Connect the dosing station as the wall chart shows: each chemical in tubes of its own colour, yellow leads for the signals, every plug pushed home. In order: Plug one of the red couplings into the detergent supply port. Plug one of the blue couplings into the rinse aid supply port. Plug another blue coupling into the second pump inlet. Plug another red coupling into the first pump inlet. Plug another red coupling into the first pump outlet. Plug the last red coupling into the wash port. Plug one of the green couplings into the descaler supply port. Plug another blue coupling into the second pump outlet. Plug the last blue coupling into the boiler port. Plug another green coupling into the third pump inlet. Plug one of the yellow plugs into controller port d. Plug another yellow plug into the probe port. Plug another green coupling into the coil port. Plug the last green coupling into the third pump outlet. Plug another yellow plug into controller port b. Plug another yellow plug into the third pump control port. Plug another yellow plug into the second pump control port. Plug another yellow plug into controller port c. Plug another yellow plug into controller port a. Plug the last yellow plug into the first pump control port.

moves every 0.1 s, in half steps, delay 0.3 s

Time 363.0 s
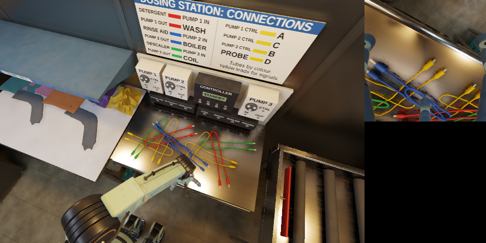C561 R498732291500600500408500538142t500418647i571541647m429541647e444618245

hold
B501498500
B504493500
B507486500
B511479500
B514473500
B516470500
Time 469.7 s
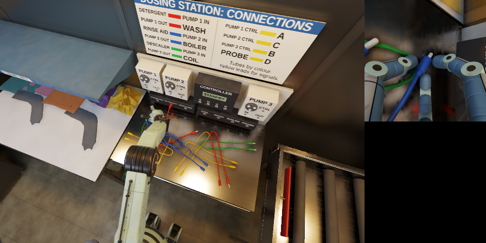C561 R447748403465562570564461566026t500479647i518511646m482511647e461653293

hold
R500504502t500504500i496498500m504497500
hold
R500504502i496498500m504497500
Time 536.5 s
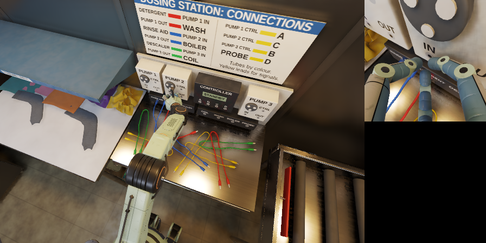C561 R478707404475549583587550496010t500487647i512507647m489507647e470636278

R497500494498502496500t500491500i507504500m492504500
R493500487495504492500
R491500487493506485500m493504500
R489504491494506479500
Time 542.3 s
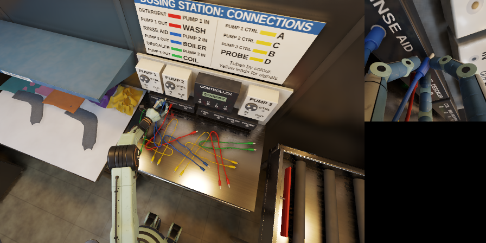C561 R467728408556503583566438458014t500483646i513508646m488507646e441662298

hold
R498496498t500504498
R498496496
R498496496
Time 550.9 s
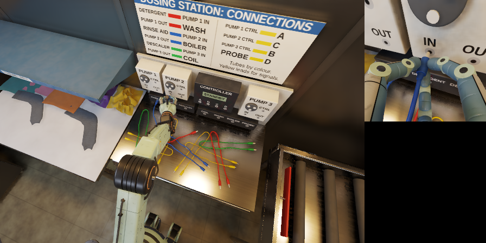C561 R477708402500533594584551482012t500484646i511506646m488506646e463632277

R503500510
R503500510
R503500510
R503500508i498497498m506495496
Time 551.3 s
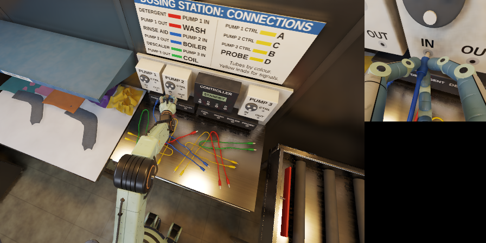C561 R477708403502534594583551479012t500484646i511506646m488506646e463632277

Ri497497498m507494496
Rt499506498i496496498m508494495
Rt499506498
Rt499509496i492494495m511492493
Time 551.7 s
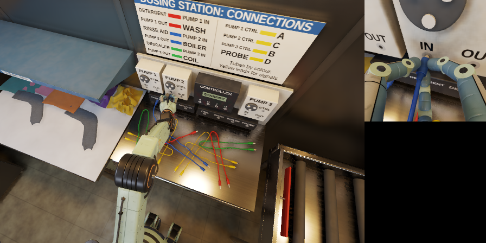C561 R478708404502534594583551479012t500484646i510506646m488506646e463633278

R500500502502502498500t499518490i480488486m521485484
R500500502504504498500t499528482i470482473m532480471
R500502500504504498500t499527483i471482474
R498502500504504498500t499521488i477485482m525483480
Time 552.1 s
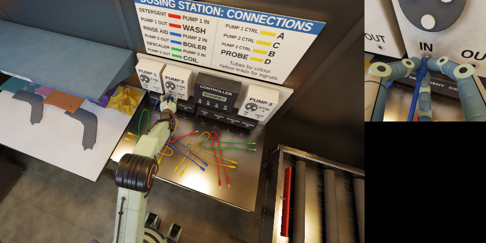C561 R478708405502534594583551479011t500484646i510506646m488506646e463634278

R500502500504504498500t499520489i478486483m523483481
R500502502504504498500t499522487i476485481m525482479
R502502504t499521488i478486483m523483481
R503502508t499522487i477485481m525482479
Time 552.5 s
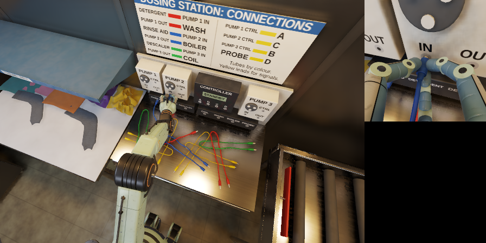C561 R478708405506531595583551479009t500485645i509505645m490506645e462634279

R505500512t499525485i474483478m528481475
R507500515t499528482i471482474m531479471
R507502517t499529481i470481472m532479469
R506502519t499529481
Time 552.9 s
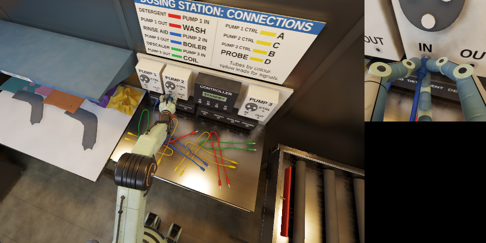C561 R478708405508529596583551478009t500485645i509505645m489505645e462635279

R506502521t499528482
R506502521t499528482i471481473
Rt500529481i468481470m534482470
hold
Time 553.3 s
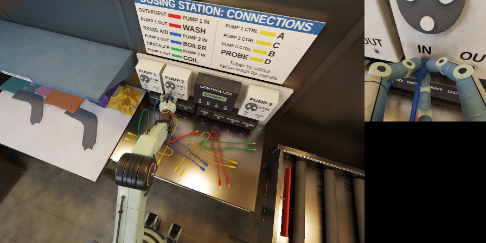C561 R478708406507529596584550478008t500485645i508505645m489505645e462636280

hold
R503502510t500524486i473484477m529484477
R502502504t500518490i479487484m523487484
R502502502t500512494i486491490m516491490
R500502500t500509496i489493493m512493493
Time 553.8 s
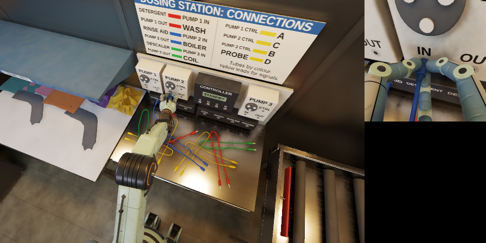C561 R478708407508529596584550478008t500485645i508505644m489506645e462636280

R500502498t500508497i492495495m509495495
R500500496t500505498i495497497m506497497
R500500496t500503499i497499499m503498499
hold
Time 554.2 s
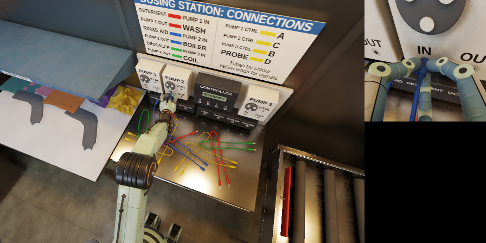C561 R478708406508529596583551478009t500484646i509505645m489506645e462635280

hold
hold
R503496492i497499498m503498498
R505492486t500501499i499500499m501499499
R512488479498502500500t500499500i502501500m499501500
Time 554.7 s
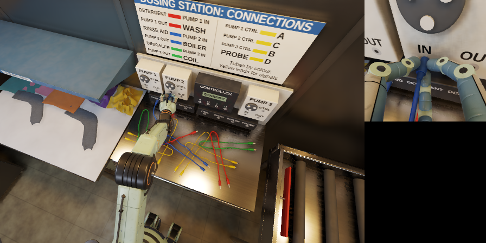C561 R478708406508529595583551478012t500483646i509506646m488507646e462635280

R518488473498504498500t500497500i505502501m498501500
R520492472497510494500t500496500i506503501m496502500
R523500470495514486500t500498500i507503501m495503500
R527508462494518479500t500499500i506503501
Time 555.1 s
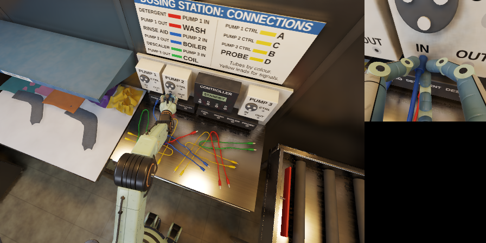C561 R479707404508529595583550477012t500482647i508506645m488507646e462633278

R532516457490522477500
R534520457486522477500
R536526457482522478500m499500500
R536532457480522480500
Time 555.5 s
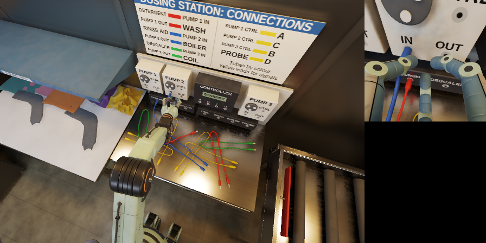C561 R485707396520531593585541468023t500479647i516509646m483510646e461629274

R536532459478520480500
R533536461475518482500
R533538463475518484500
R533540467473518486500
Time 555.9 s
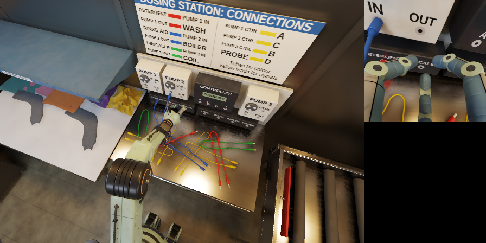C561 R493713386540537584584522450025t500479647i518510646m482510646e460628273

R533542469471518487500
R531542471469518489500
R530542472469516491500
R528542474468514495500
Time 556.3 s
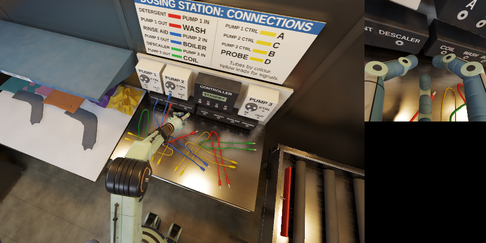C561 R501721377555546570578501438025t500479647i518510646m482510646e459629274

R524542476468514497500
R520540478468512501500
R518538481470510503500
R513532487475508506500
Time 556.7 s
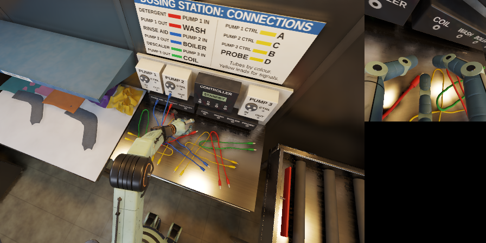C561 R508731371565556551570481431025t500479647i518510646m482510646e460633278

R509526493481506508500
R504522496486504505500
R502522496492502501500
hold
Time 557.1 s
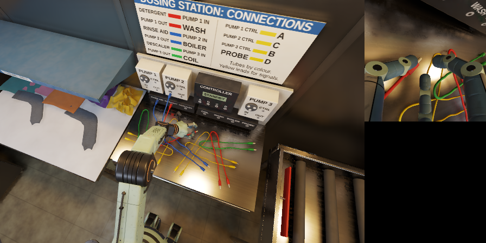C561 R512739366567567532565468431026t500479647i518510646m482510646e461638283

R500504500
hold
hold
R500510500498500502500
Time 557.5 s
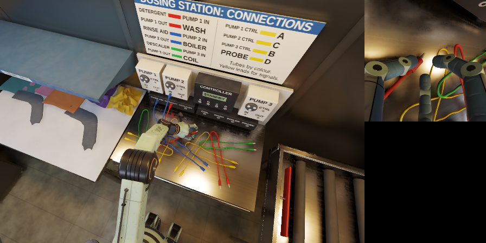C561 R513743365566570526565465433026t500479647i518510646m482510646e462641285

R502518500
R502520502
R500516502
R498510502
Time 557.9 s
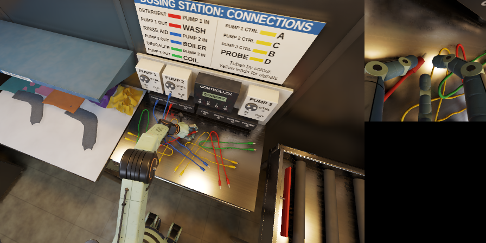C561 R513745365565571526565465433026t500479647i518510646m482510646e462642285

R498508500
R500504500
hold
hold
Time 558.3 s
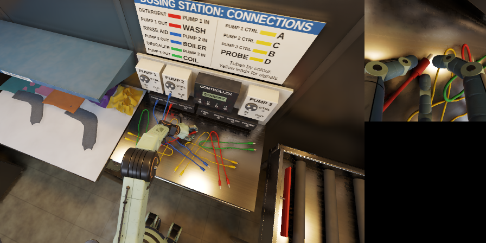C561 R513748366565571526565465433026t500479647i518510646m482510646e462644287

hold
R500504500t500505500i496498500m504498500
hold
R500504500t500504500i496498500
Rt500503500i496498500m504498500
Rt500501500i498499499m503498499
R500504500t500504498i494497497m506496497
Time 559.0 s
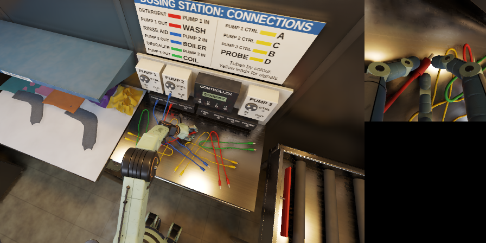C561 R513749366565571526565465433019t500483646i516509647m484509646e462644287

Rt500505497i494496496m508495495
Rt500506498i494496497m508494496
Rm507493496
hold
